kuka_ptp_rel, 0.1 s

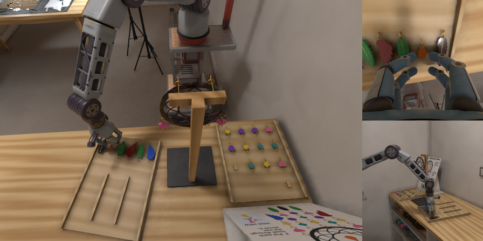R joints 37 62 76 0 42 64, 762 -409 850, 0 0 -100, -20 -98 0, 24, tips 19 -20 147, 18 20 147, -18 20 147, -18 -20 146. Torso joints 513. Base. Camera 1146 -105 1551, -56 1 -83, 6 100 -2

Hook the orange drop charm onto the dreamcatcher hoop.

PTP_REL {A1 0.06, A2 0.45, A3 -0.19, A4 0.00, A5 -0.27, A6 -0.06}
GRIP(24.7)
